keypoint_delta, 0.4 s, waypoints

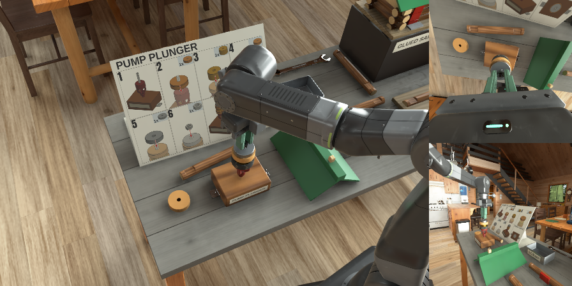R 74 758 574, 0 100 0, 78 0 63, 16. Base. Camera 952, 0 80 60, 100 -1 0

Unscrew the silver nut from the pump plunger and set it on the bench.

R501497500519500504481500494 B500500500
